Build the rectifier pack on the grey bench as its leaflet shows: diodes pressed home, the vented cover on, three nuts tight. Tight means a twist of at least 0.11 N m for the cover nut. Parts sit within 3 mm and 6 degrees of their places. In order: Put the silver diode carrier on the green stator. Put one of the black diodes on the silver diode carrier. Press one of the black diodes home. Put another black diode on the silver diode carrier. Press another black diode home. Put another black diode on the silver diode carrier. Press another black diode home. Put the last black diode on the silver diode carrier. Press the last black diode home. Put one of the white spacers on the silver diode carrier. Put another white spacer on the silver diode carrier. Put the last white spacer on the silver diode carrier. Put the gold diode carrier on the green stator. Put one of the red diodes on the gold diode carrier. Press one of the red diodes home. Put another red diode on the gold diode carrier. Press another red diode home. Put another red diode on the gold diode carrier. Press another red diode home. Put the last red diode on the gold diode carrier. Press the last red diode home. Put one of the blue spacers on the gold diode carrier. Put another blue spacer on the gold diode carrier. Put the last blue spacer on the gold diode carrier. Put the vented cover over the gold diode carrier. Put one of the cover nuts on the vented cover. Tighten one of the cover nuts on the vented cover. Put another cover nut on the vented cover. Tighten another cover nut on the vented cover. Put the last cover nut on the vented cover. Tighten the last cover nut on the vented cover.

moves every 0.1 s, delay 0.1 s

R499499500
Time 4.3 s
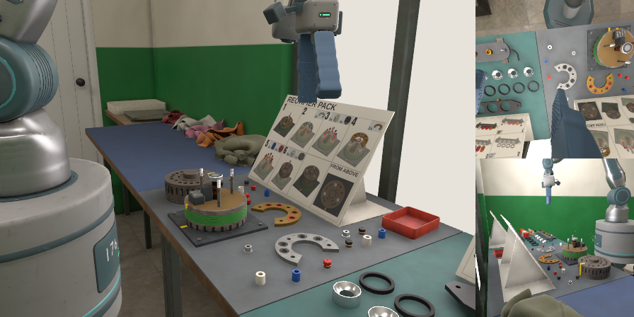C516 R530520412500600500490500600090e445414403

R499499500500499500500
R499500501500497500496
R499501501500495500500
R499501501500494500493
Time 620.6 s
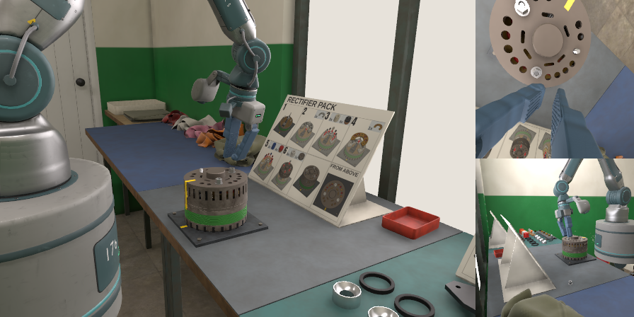C516 R496563479481597518430474567016e458426433

R499498513500487499500
R498498513500487500500
R498498514500486500500
R498499515500485500500
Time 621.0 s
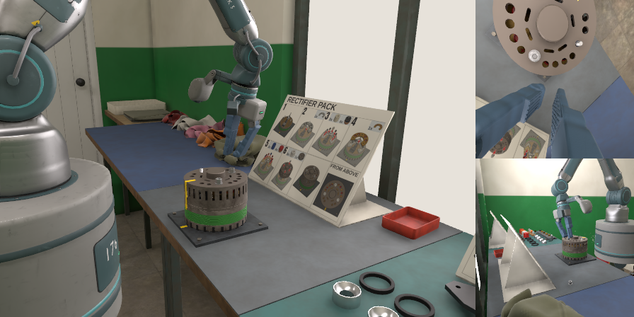C516 R495563485478597513419475552016e459429437

R498499516500485500500
R498500517501485499500
R498500518501484499500
R498501519500483500500
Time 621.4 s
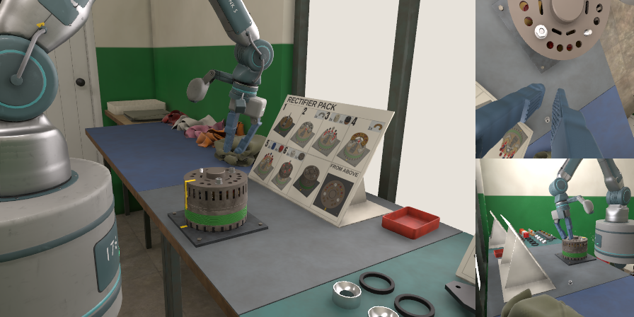C516 R495563492477597508409475532016e460432443

R498502519500483500500
R498503519500483500500
R498503519500482499500
R498505519500482499500
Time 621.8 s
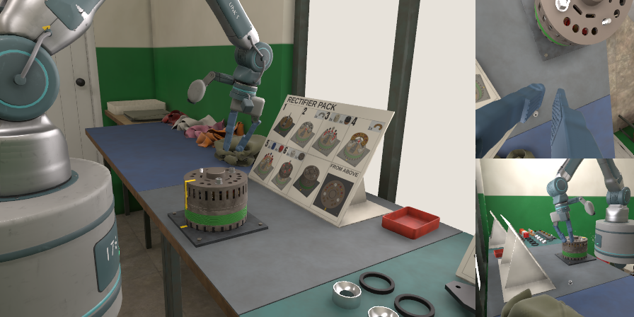C516 R495565501475597502403475507016e460437450

R498506519501482499500
R498507519501482500500
R497507519500481500500
R498508519500482499500
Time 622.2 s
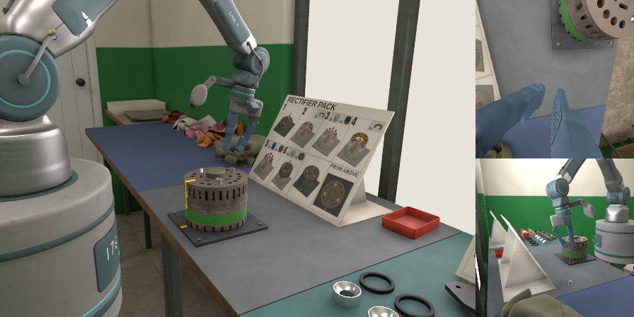C516 R494568510476597495405476481016e461443457

R498509518501482499500
R499509516501482499500
R499509516501483499500
R498510516501484499500
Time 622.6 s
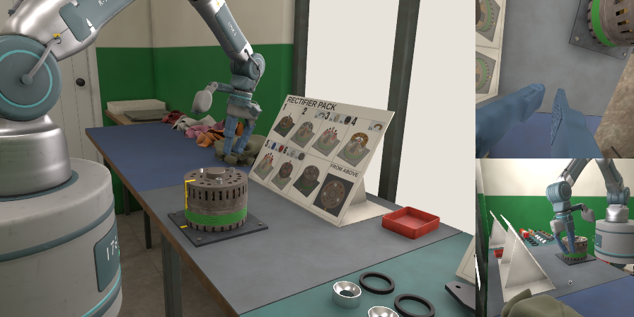C516 R494572518479597489414477455016e461450464

R498510514500484500500
R498510513500484500500
R499510513501484499500
R499511511501485499500
